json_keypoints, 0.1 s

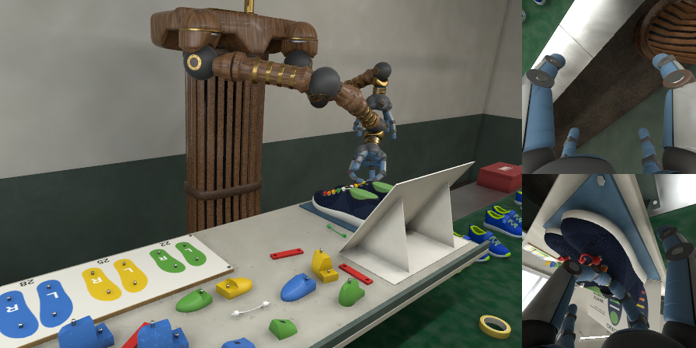R 504 245 89, 37 -63 -68, 92 34 18, 5, tips 0 -11 162, 116 0 177, 1 13 164, -117 0 176. L 267 605 220, 0 0 -100, 0 -100 0, 195, tips 0 110 179, 110 0 179, 0 -110 179, -110 0 179. Base. Camera 1336 -947 557, -74 60 -31, 62 79 4
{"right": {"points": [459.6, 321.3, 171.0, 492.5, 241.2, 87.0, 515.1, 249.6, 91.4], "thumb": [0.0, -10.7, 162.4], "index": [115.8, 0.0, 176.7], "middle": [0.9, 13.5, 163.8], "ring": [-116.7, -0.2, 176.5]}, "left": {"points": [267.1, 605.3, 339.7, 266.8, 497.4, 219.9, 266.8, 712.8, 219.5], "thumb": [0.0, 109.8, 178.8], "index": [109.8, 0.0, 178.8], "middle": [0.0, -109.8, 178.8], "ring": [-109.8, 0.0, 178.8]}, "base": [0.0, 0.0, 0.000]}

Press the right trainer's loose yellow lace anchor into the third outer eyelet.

{"right": {"points": [460.6, 319.4, 167.1, 495.7, 240.1, 83.5, 514.1, 247.0, 87.2], "thumb": [0.0, -13.2, 161.8], "index": [136.6, 0.0, 165.5], "middle": [-0.2, 12.5, 160.8], "ring": [-138.2, -0.2, 163.7]}, "left": {"points": [266.8, 605.2, 339.7, 266.5, 497.4, 219.8, 266.5, 712.8, 219.5]}, "base": [-0.1, 0.0, 0.000]}
